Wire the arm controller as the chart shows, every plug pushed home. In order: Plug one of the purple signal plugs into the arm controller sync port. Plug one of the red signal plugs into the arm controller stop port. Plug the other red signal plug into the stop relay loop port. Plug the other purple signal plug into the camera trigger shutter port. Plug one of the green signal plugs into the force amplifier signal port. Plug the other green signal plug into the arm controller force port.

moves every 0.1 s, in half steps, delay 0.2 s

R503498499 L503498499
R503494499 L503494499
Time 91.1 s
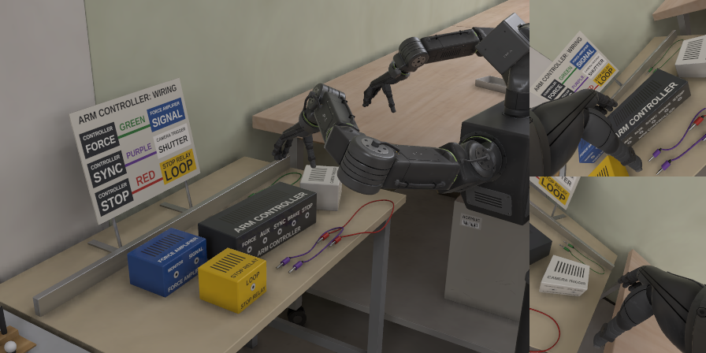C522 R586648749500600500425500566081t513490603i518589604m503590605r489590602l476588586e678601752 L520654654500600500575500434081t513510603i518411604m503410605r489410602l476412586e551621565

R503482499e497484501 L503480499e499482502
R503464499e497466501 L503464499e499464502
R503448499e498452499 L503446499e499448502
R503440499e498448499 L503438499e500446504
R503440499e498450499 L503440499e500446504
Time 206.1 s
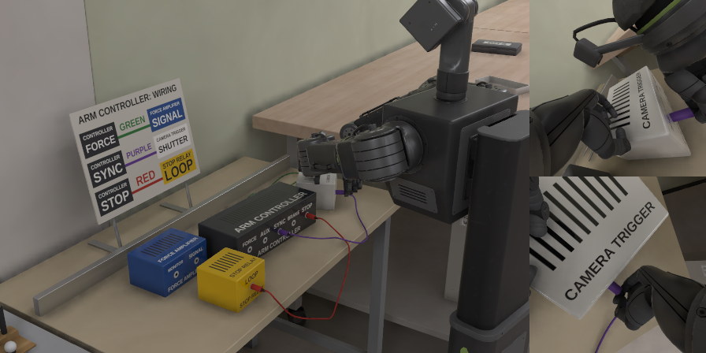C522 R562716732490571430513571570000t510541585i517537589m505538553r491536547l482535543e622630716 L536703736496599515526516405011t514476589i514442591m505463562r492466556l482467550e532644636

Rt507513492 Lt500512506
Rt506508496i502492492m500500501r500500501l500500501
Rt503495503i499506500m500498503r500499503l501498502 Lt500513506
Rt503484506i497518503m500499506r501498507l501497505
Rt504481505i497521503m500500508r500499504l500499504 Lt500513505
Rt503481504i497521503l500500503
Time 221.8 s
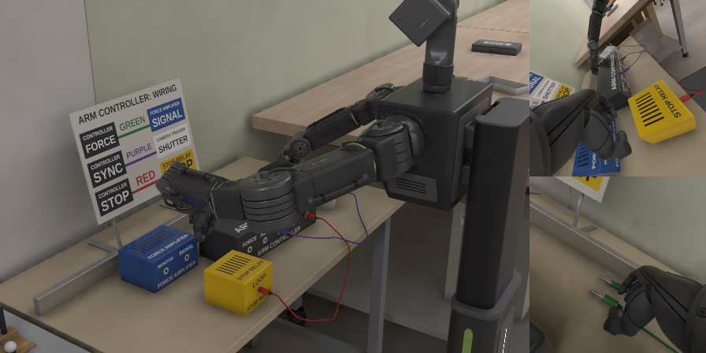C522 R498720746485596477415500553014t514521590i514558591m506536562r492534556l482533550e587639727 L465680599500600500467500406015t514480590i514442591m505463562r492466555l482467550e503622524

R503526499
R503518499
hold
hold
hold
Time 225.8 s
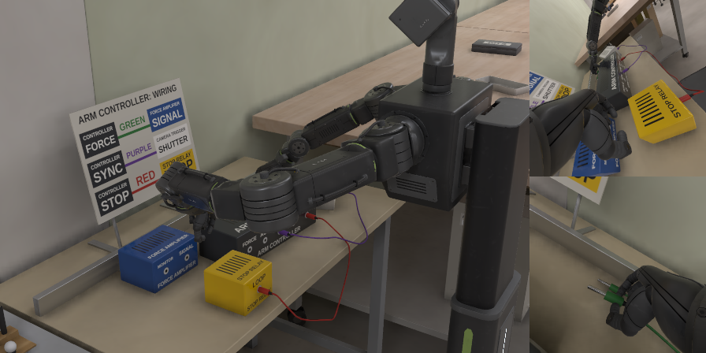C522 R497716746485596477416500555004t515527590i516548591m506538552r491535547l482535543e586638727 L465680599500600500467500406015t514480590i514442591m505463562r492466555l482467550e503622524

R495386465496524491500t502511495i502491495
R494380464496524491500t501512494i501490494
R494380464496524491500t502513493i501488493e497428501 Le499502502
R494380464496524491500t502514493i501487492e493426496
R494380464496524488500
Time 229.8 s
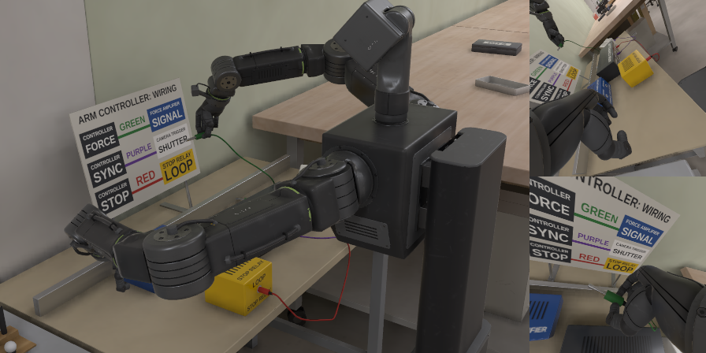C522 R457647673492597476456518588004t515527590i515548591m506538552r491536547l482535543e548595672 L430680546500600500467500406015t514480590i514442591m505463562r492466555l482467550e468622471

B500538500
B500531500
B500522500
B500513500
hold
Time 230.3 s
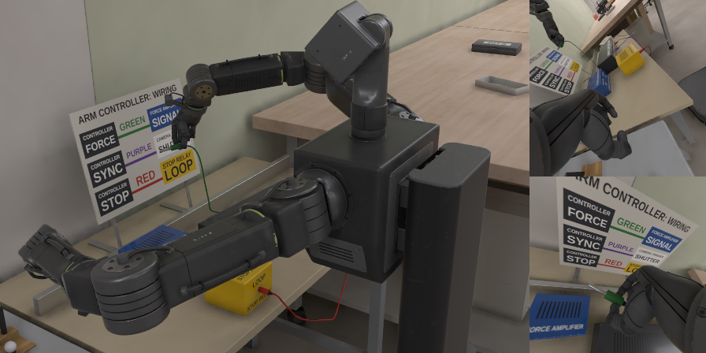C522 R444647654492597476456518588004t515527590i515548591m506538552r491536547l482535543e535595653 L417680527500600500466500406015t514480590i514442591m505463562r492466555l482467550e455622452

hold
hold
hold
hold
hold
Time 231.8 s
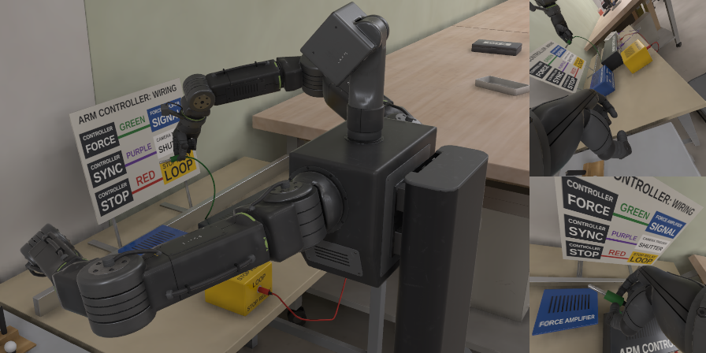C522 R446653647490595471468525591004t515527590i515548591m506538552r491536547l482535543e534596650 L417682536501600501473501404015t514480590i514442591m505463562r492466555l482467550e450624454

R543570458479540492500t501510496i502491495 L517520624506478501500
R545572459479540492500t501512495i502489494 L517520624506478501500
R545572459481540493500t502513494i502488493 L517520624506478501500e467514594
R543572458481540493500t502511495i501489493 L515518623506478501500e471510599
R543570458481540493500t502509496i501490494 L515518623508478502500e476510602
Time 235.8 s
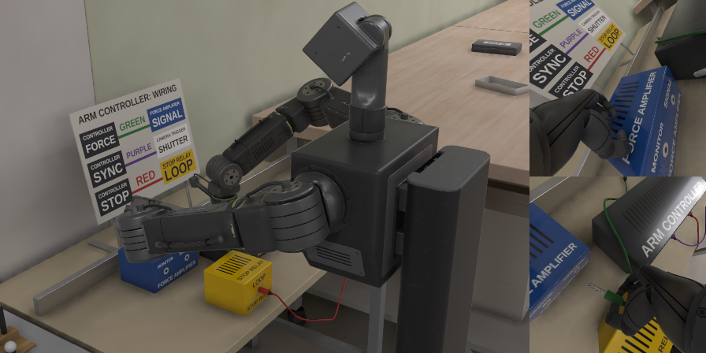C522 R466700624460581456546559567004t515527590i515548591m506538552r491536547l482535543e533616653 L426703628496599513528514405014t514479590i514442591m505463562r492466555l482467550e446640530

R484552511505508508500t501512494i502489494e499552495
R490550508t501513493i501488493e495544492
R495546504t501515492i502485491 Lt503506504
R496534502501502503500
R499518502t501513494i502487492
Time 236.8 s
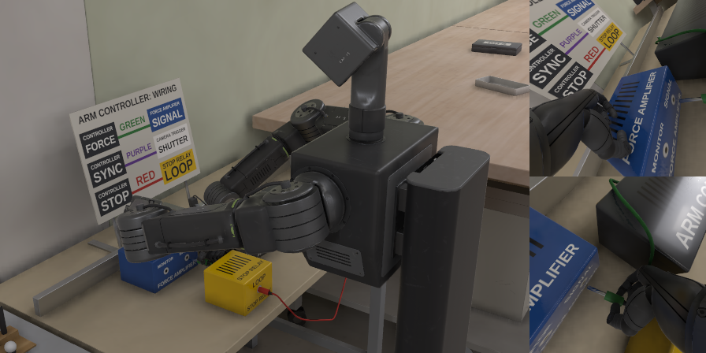C522 R460715628449579465547559565003t514527590i515548592m506538552r491536547l482535543e530628651 L426703628496599513528513405014t514479590i514442591m505463562r492466555l482467550e446640530

R499498506497498493500 Lt504506504
R497496510495496492500
R494496510
R489498510
R487498511498500499500
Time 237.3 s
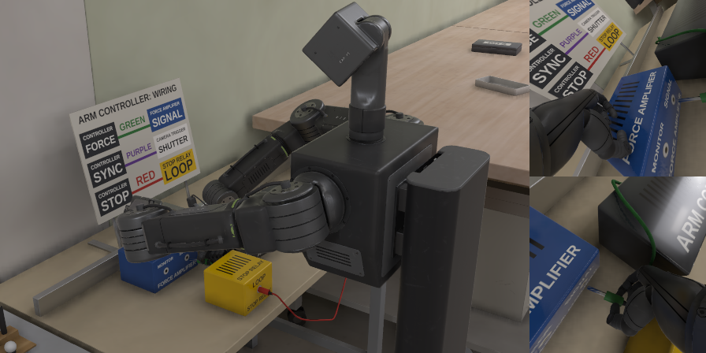C522 R460715629452580463548559565003t514527590i515548592m506538552r491536547l482535543e530628650 L426703628496599513528513405015t514479590i514442591m505463562r492466555l482467550e446640530

R490500508
R494500506
hold
hold
Lt503505504
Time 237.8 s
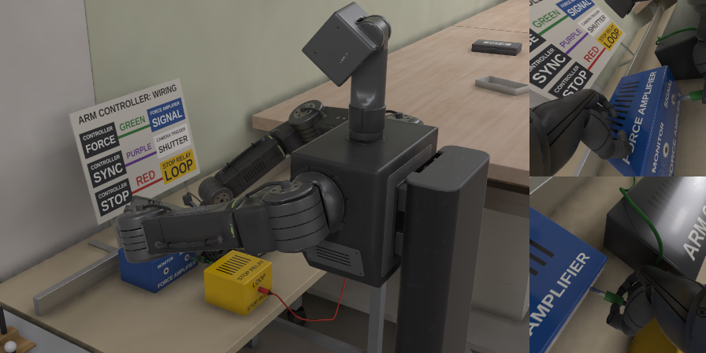C522 R458715630453580462548559565003t514527590i515548592m506538552r491536547l482535543e529629650 L426703628496599513528513405015t514479590i514442591m505463562r492466555l482467550e446640530

hold
R498502499
R493506496
R489508496
R487508499
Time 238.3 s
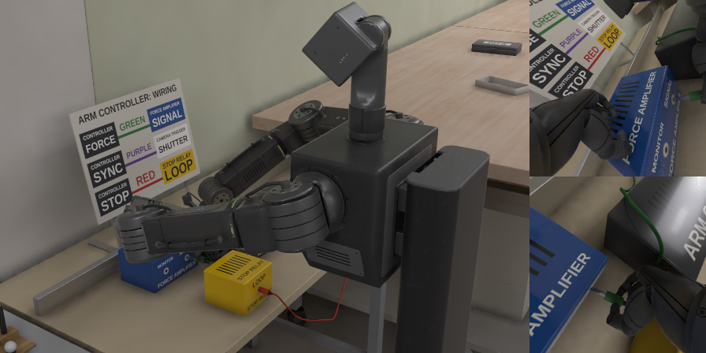C522 R458715630453580462548559565003t514527590i515548592m506538552r491536547l482535543e529629650 L426703628496599513528513405015t514479590i514442591m505463562r492466555l482467550e446640530

R485506502
R484504507
R486500508i502491495 Lt503505503
R489500507t502510496i502490494
Rt502512495i502488493
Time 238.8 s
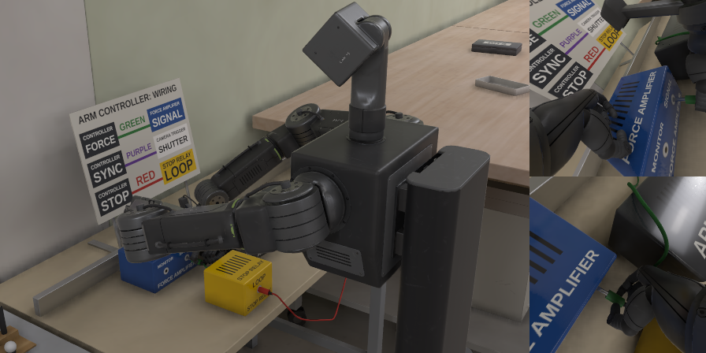C522 R455716630453580462548559565003t513527590i515548592m506538552r491536547l482535543e527630648 L426703628496599513528514405014t514479590i514442591m505463562r492466555l482467550e446640530

Rt503513494i503487492
Rt503514493i503486491
Rt503515492i502484490
Rt503513493i503486491m500499501r500500501l500500501
Rt502507497i501495496m500499504r500500503l501499503
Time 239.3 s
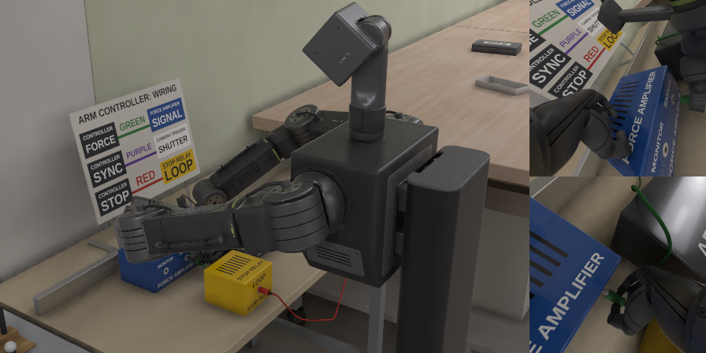C522 R454716631453580462548559564002t514528590i515547592m506538552r491536547l482535543e526631648 L426703628496599513528514405015t514479589i514442591m505463562r492466555l482467550e446640530

Rt501499500i500504499m500500506r500498506l501498506 Lt503504503
Rt501496501i499507500m500499508r500498506l500499504
Rt501495501i499507500
Ri499505500r500499503l500500501
Rt500499500i500502500m499500503r500500502l500500501
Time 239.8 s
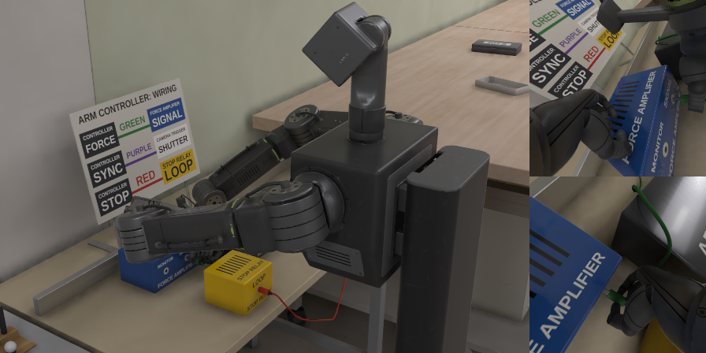C522 R454716631453580462548559565005t514527590i515551591m506537558r491534552l482533547e526631647 L426703628496599513528514405015t514479588i514442591m505463562r492466555l482467550e446640530

hold
R505500496i500499500l500500501 Lt503503503
R515500490502498501500m500501502
R523498486503496502500
R525498485503494502500m501500500l501500501
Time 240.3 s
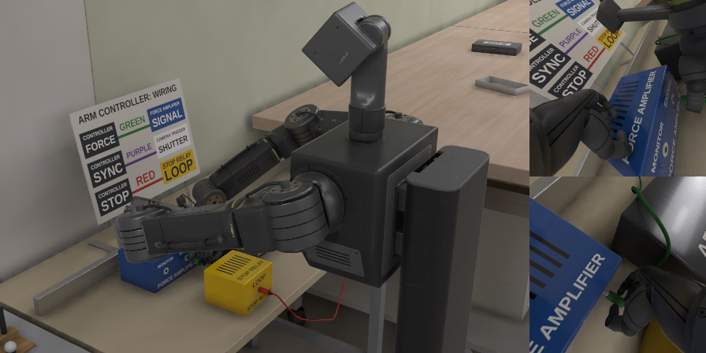C522 R454716631453580462548559565009t514524590i515556592m505536562r491534555l482533549e526630648 L426703628496599513528513405015t514479588i514442591m505463562r492466555l482467550e446640530

R521498489502494504500m500500499 Lt503502503
R513500494
Re500496500
hold
R500500500t500504500i501495500
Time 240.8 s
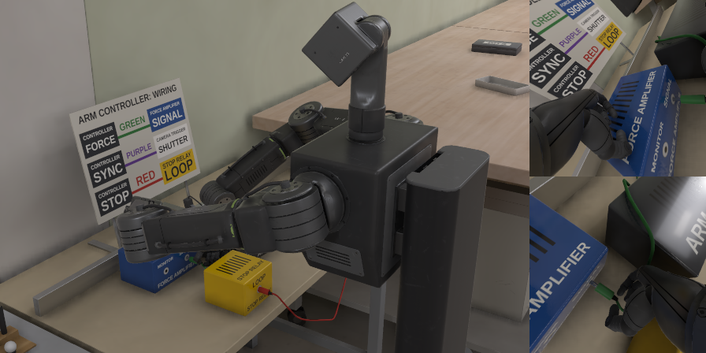C522 R458716628453579462544559568009t514524590i514555592m505537562r491534555l482533550e529629650 L426703628496599513528513405015t514479588i514442591m505463562r492466555l482467550e446640530

hold
Rt500504500i500495500
Ri500496500
Lt503502503
Rt500501500
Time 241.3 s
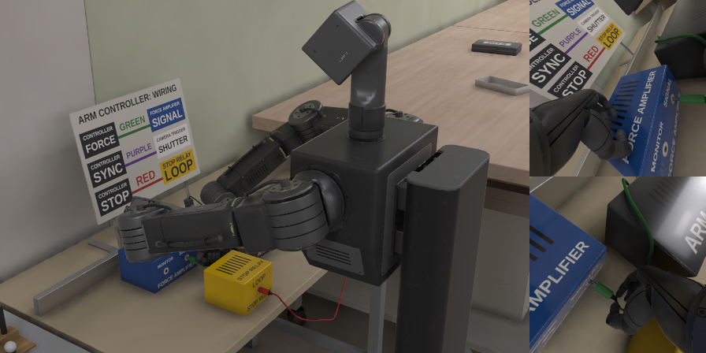C522 R458716628453580462544559568003t514528590i515550592m505537562r491534555l482533550e529629650 L426703628496599513528513405014t514479588i514442591m505463562r492466555l482467550e446640530

Rt500503500
Rt501502499i501496498
Rt500501500i500499500
Rt500501499i500498499
Rt500504498i500496498m500500498r500500498l500500498
Rm500500497
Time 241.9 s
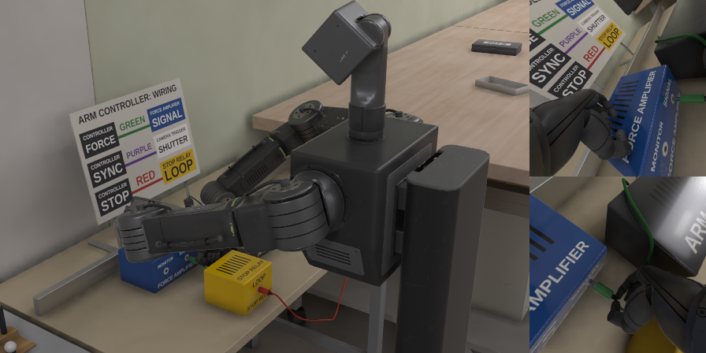C522 R458716628453580462544559568000t515530590i516547591m505537562r491534555l482533550e529629650 L426703628496599513528513405014t514479588i514442591m505463562r492466555l482467550e446640530

Rt501506497i501494497r500500497l500500498
R499500502t501509496i502492496m500500497l500500498
R498500503r500500498
R495500504t501509496i501491495m500500497r500500498l501500498
R492500505t501511494i500489493r500500498
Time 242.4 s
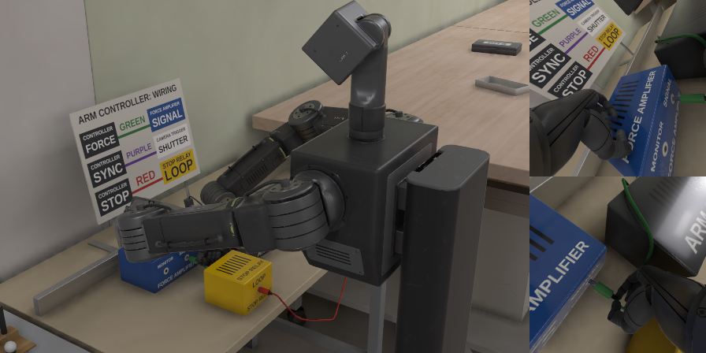C522 R458716628453580462544559568000t515532589i516546591m505537559r491534553l482533547e529629650 L426703628496599513528513405014t514479588i514442591m505463562r492466555l482467550e446640530

R489500507t501513493i499488492m500500497r500500498l500501498 Lt503503503
R487500511t502515492i500486491r500500498l500500498
R484500511t503516490i503484489m500500498r500500498l500500498
R483498513t503518488i503483487m500501498r500501498l500501498
R480498514i504482487l500501499
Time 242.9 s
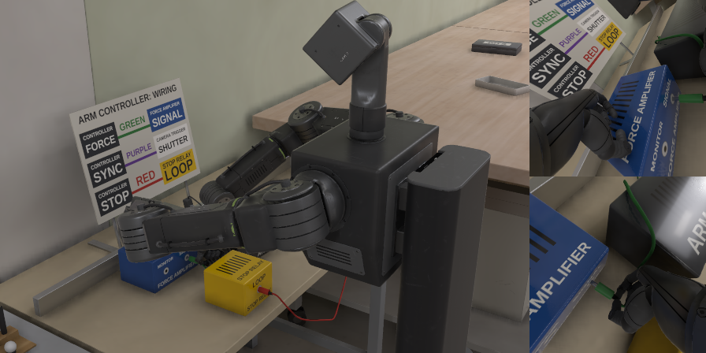C522 R458716628453580462545559568000t514533589i516545591m505537555r492534550l482534545e528629649 L426703628496599513527513405014t514478588i514442591m505463562r492466555l482467550e446640530

R480500514r500501499
R483500513t504518488r500501499
R483498513
R482498515r500501499
R480498514500500500500 Lt504504503
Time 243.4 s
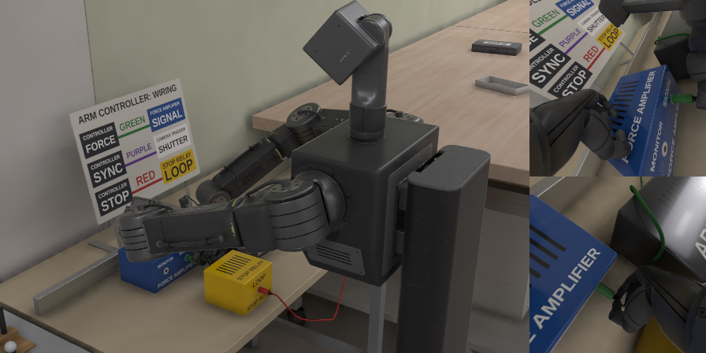C522 R455716630453580462545559568000t514533589i516545591m505538553r492535548l482535543e527630648 L426703628496599513528513405014t514478588i514442591m505463562r492466555l482467550e446640530

Lt504505503
R488498504
R496498500
R500498496
R504498493 Lt504505503
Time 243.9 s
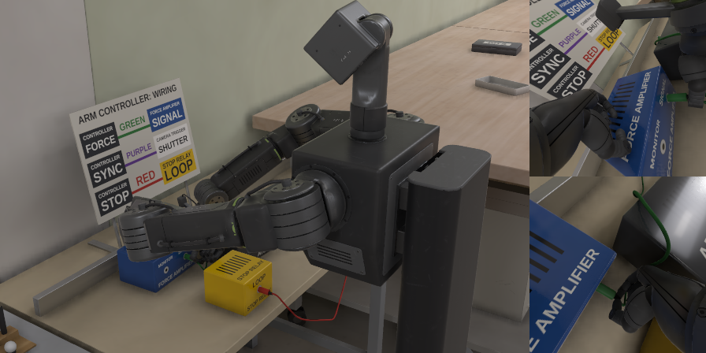C522 R454716632453580462545559567000t514533589i516545591m505538553r492536547l482535543e526630648 L426703628496599513527513405013t514478588i514442591m505463562r492466555l482467550e446640531

R505498491
Lt503505503
hold
hold
R501498498
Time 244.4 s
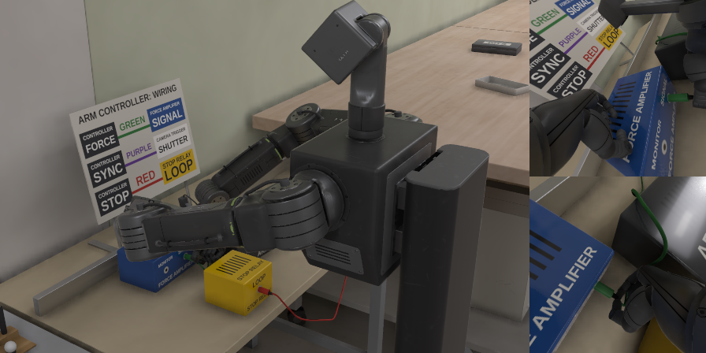C522 R455716631453580462545559568000t514533589i516545591m505538553r492536547l482535543e527630648 L426703628496599513528513405014t515479588i514442591m505463562r492466555l482467550e446640530

Lt502504503
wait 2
Lt501504503
R501500498
hold
Rt503518488 Lt501504502
hold
Rt503515490i503485489m500500501r500500501
Rt501504498i501497496m500500503r500499503l500500502
Rt500491501i499509500m500499507r500498507l501498504
Rt500487502i498513501m500498507r500499504l500499504
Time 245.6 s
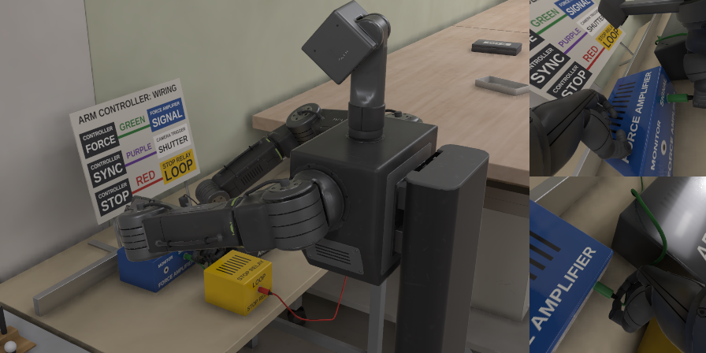C522 R455716631453580462545559568000t514533589i516545591m505538553r492536548l482535543e528630649 L426703628496599512528513405014t514479588i514442591m505463562r492466555l482467550e446640530

Rt500485503i498514501m500500503
Rt500492501i499507501m500500502r500500502l500500501
Rt500498499m500501503r500499503l500500501 Lt501505502
Ri500499500m500500503l500500501
R506490501l500500501 L500504496
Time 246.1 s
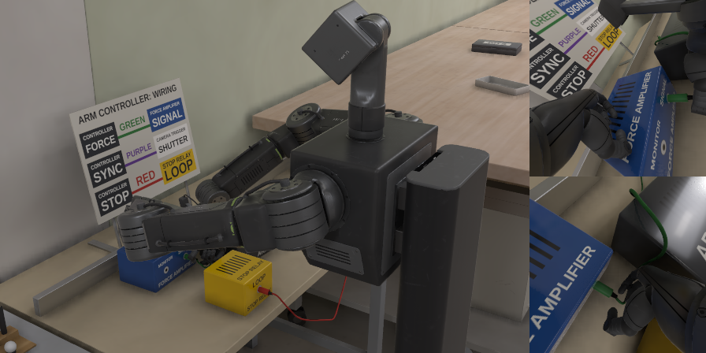C522 R455716631453580462545559568016t514519591i514559592m505536560r492534553l482533547e528630649 L426703628496599512528513405014t514479588i514442591m505463562r492466555l482467550e446640530

R514476504l501499502 L499484495
R519466507503494499500 L494466483502494501500t501506501
R518464506506486501500l500500501 L488450465502488501500t501504501
R514466504510474503500 L478456440500478500500t500498501
R510472503511466504500 L469474416498468499500t499495501
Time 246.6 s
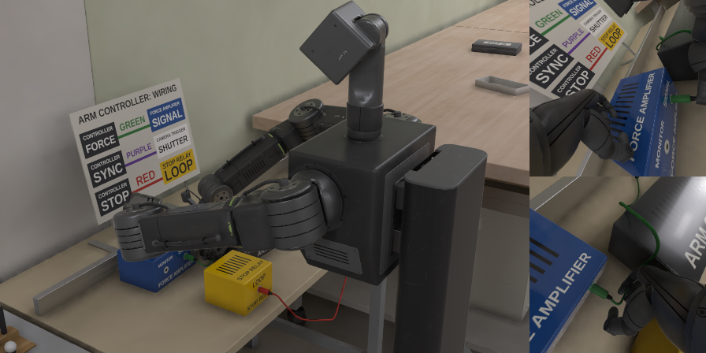C522 R457712632454580462543558569014t514520590i514558592m505537563r492533555l482532550e530628650 L425700627496599512530513405019t515484589i514442591m505463562r492466555l482467550e445639529

R506476501512462503500 L459488401497460498500
R505478503514460504500e506480506 L454494393495458497500e482494421
R505480503514460504500e508478507 L452496392495456497500e486492422
R507480504513458505500e509480508 L455496392495456497500e489492428
R508480502513458505500 L455498392492456498500
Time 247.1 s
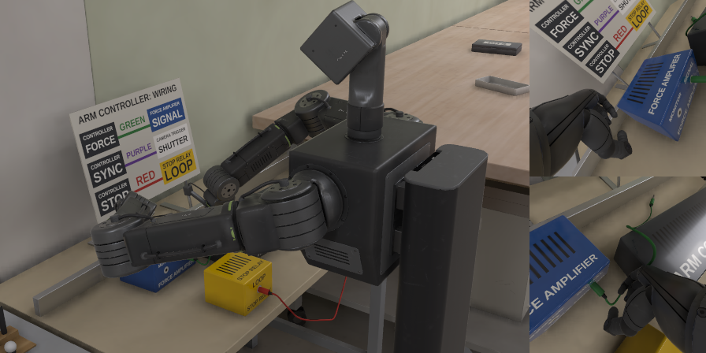C522 R459707633462583458521552583014t514520590i514558592m505537563r492533555l482533550e533623653 L417695608494599509554511416015t514480590i514442591m505463562r492466555l482467550e439637512

R510478503513458505500 L455496392492456498500
R510480503514460504500 L454496391494456499500
R508480502514460504500 L454496391495456497500
R508480502513460505500 L452496392495458497500e503488444
R510480503513460505500 L454496391493456496500e504484446
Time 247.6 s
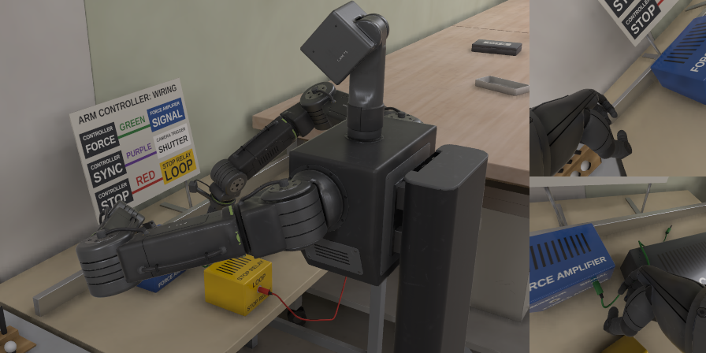C522 R461702634473586457491543590014t514520590i514558592m505537563r492533555l482533550e537618655 L406694583493600504579508439015t514479590i514442591m505463562r492466555l482467550e438635495

R509478505515458506500 L455496392492456498500
R509478505516458505500e511478504 L455496392492456498500
R510480503514460504500 L454496393494456499500
R508480502514460504500 L454496393495456497500
R509480501513460505500e524500510 L454496393495456497500
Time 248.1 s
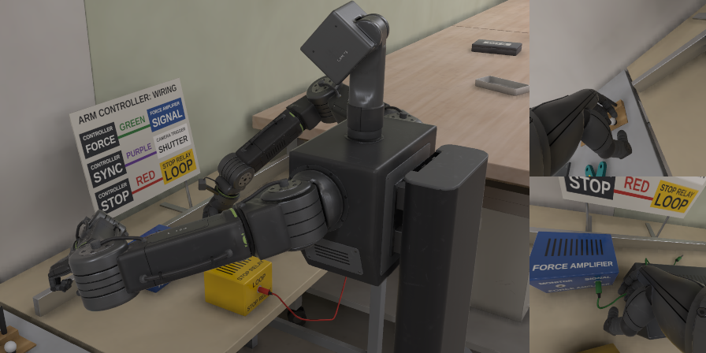C522 R463698635484590460460531586014t514520590i514558592m505537563r492533555l482533550e541615657 L395693559495600498595504469015t514479590i514442591m505463562r492466555l482467550e439633482

R510480503513458505500e526506511 L454496393494456499500
R511480504513458505500e525498508 L454496393494456499500
R511480504513460505500 L454496393494458499500e507492476
R510480503513460505500 L454496393494458499500e505492480
R510478503514460504500e522488506 L452492392494456499500
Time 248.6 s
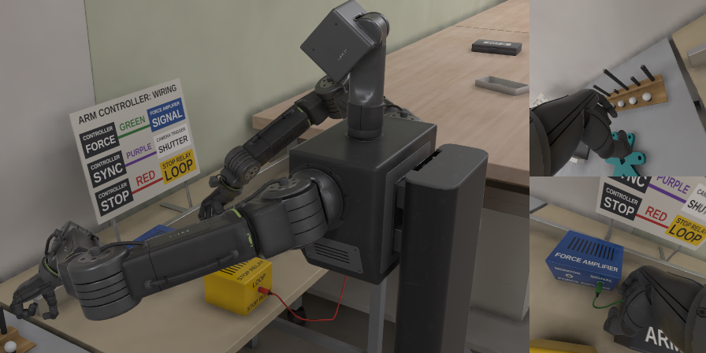C522 R465694636493594466433521572014t514520590i514558592m505537563r492533555l482533550e546613659 L384693535499600493600501503015t514479590i514442591m505463562r492466555l482467550e441630473

R511480502514458504500e525504508 L455496392495456497500
R511478502513458505500 L454492393494456499500
R511480504513460505500 L457492400494458499500
R511482504513460505500 L460494406494462499500
R510480503514460504500e520498505 L468496420496468500500
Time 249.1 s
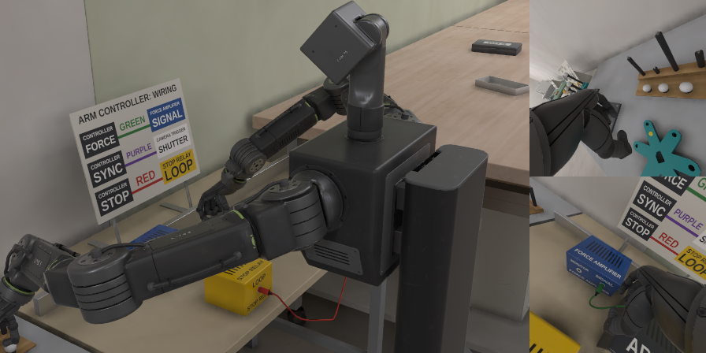C522 R466689637499597475413511548014t514520590i514558592m505537563r492533555l482533550e551611660 L373692511504599489593500536015t514479590i514442591m505463562r492466555l482467550e443629468

R511480502514460504500 L475496441497476501500
R512480503513458505500 L487498464497486501500
R512480503513458505500 L496498484
R512480503513460505500e515496502
R512480503513460505500e517502503
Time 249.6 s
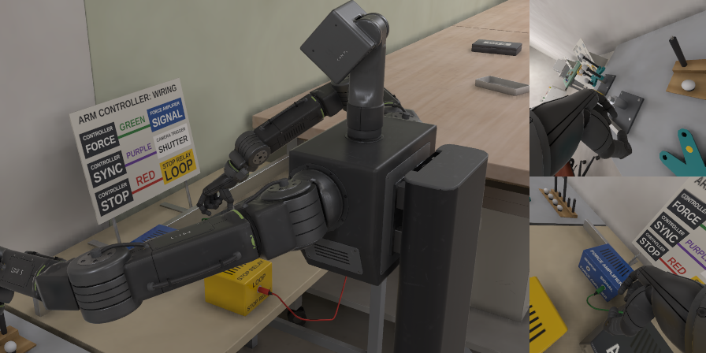C522 R469685638502599486402504519014t514520590i514558592m505537563r492533555l482533550e556609661 L366691496507599488584500554015t514479590i514442591m505463562r492466555l482467550e442629469

R511482502513460505500
R510482503513462505500
R508486502511470504500
R508488502508478502500
R506492501504486500500
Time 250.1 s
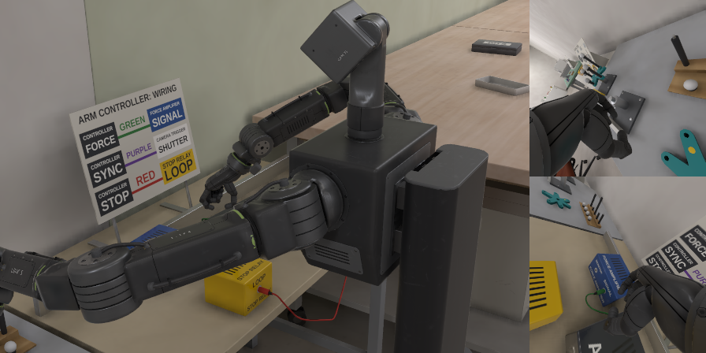C522 R470681639500600497401500489014t514520590i514558592m505537563r492533555l482533550e560608662 L366691496507599488584501554015t514479590i514442591m505463562r492466555l482467550e442629469

hold
hold
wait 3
R504498498
R507498497
L503498502
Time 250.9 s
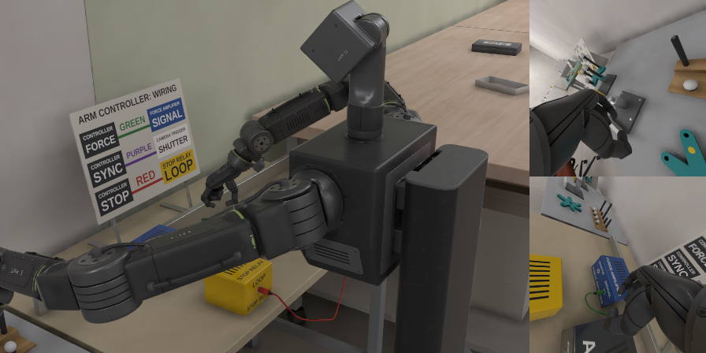C522 R471680640500600500402500481014t514520590i514558592m505537563r492533555l482533550e561607662 L366691496507599488584501554015t514479590i514442591m505463562r492466555l482467550e442629469

hold
hold
hold
hold
B501496497
B502489493
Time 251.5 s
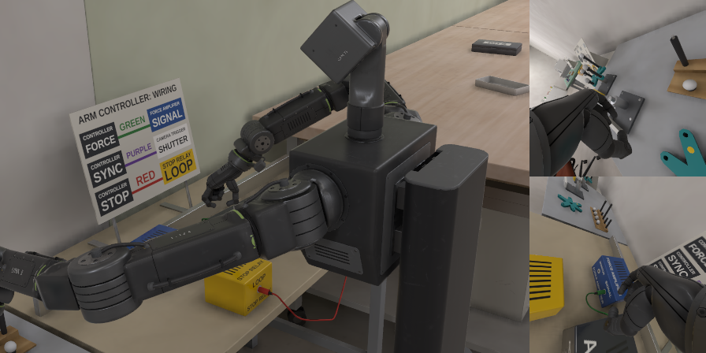C522 R471680639500600500402500481014t514520590i514558592m505537563r492533555l482533550e561607662 L366691496507599488584501554015t514479590i514442591m505463562r492466555l482467550e442629469

B503481488
B504473483
B505466479
B506460475
L503496499 B507454471
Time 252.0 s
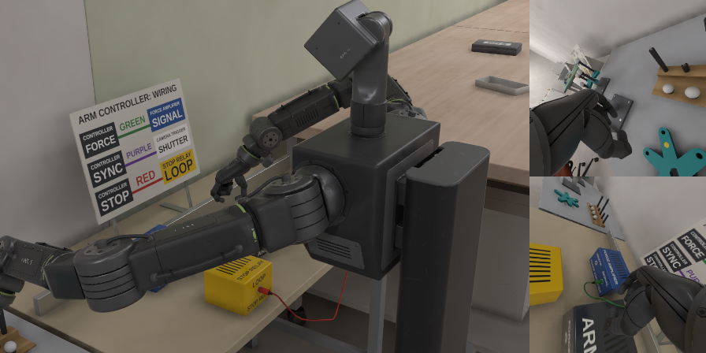C522 R478679649500600500401500484014t514520590i514558592m505537563r492533555l482533550e569607669 L368692510507599488586500551015t514479590i514442591m505463562r492466555l482467550e444629480

B508449468
B508444465
B508440462
B509436459
B509433457
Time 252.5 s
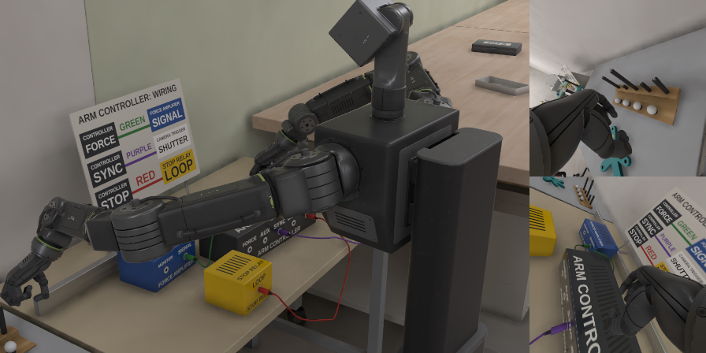C522 R504680681500600500400500496014t514520590i514558592m505537563r492533555l482533550e597607690 L379692555505599487591500541015t514479590i514442591m505463562r492466555l482467550e450629517

B509431456
B509430456
B510430456
B509431456
B509432457
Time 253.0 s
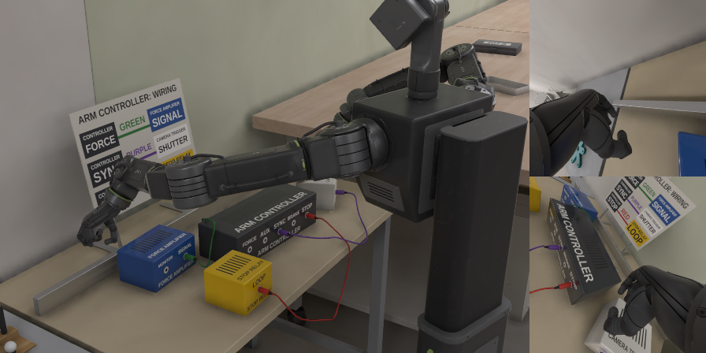C522 R547680720500600500401500512014t514520590i514558592m505537563r492533555l482533550e640607714 L403691617503599486597501525015t514479590i514442591m505463562r492466555l482467550e467629567

B509434458
B509437460
B508441463
B508445466
B507450468
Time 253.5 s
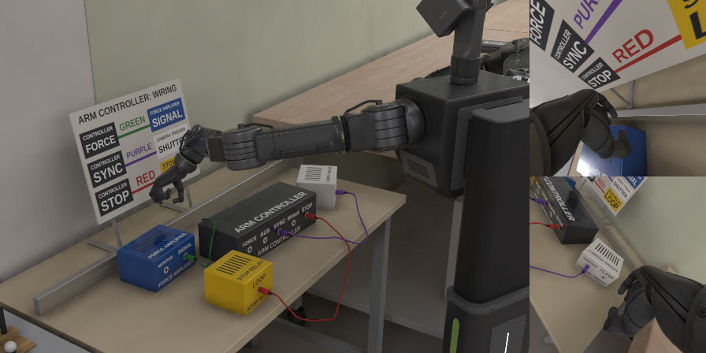C522 R596680752500600500404500528014t514520590i514558592m505537563r492533555l482533550e686607731 L436691673501599486600501509015t514479590i514442591m505463562r492466555l482467550e491629614

B506456472
B506462476
B505469480
B504476485
B503484490
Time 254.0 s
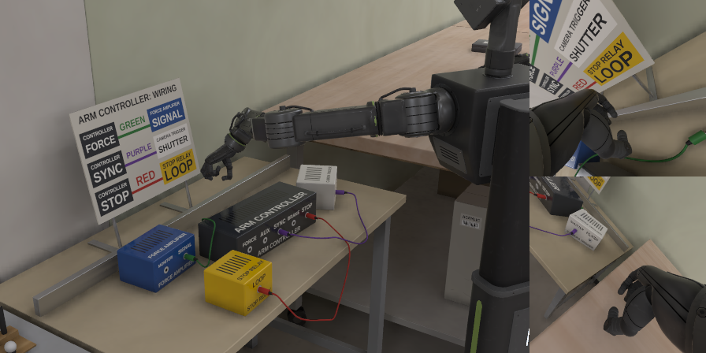C522 R633680770499600500408500539014t514520590i514558592m505537563r492533555l482533550e720607738 L466691710499599486600501498015t514479590i514442591m505463562r492466555l482467550e513629644

B501491494
hold
hold
hold
hold
